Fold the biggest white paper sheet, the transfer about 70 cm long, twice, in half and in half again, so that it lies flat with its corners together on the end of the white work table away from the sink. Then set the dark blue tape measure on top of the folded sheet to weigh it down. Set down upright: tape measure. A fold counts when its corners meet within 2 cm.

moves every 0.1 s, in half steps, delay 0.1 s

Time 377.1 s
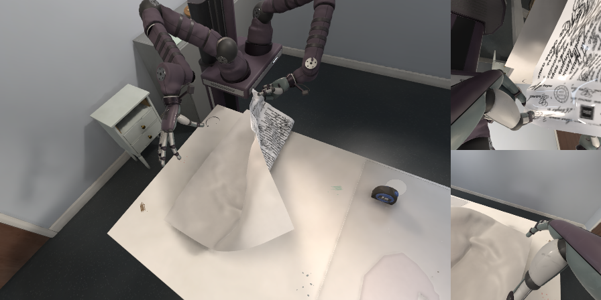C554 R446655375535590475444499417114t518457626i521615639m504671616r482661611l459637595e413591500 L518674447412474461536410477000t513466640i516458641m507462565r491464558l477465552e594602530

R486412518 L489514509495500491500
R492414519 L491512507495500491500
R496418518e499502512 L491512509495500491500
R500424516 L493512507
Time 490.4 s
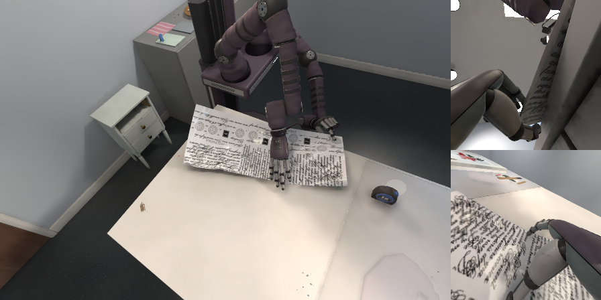C554 R544711374529595486475494403114t518456627i522618638m504671616r482661611l459636596e531585455 L598709402533494406511599498017t515493640i516458641m506465579r491468571l478469563e592689529

Lt500495500
Lt500493500
Lt500492500
Lt500492500
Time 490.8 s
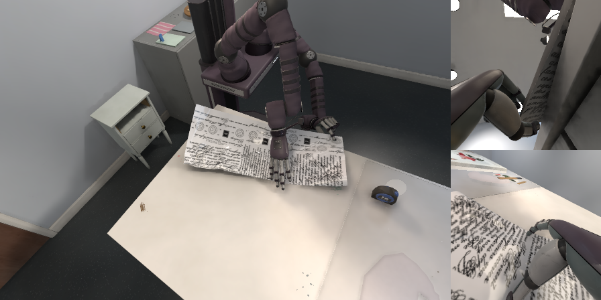C554 R544711374529595486475494403114t518456627i522618638m504671616r482661611l459636596e531585455 L598709402533494406511599498011t515487640i516458641m507465580r491468571l478469563e592689529

Lt500492500
Lt500493500
Lt500493500
Lt500493500
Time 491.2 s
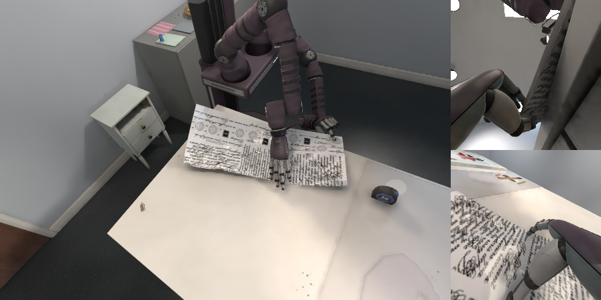C554 R544711374529595486475494403114t518456627i522618638m504671616r482661611l459636596e531585455 L598709402533494406511599498000t515476640i516458641m507465580r491468571l478469563e592689529

Lt500493500
Lt500493500
Lt500493499
Lt500492499
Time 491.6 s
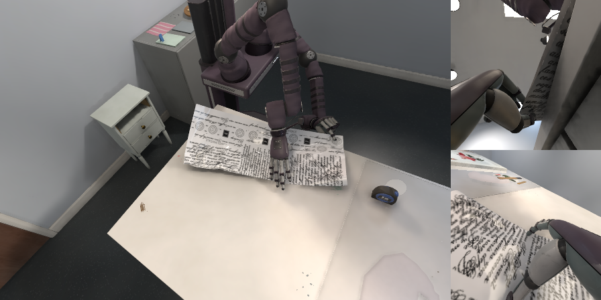C554 R544711374529595486475494403114t518456627i522618638m504671616r482661611l459636596e531585455 L598709402533494406511599498000t515471640i515457642m507465580r491468571l478469563e592689529

Lt501495499i501504498
Lt501491498i502508496m500500498r500500498l500500498
Lt501487496i502513494m500500496r500500496l500500497
Lt501486496i502514494
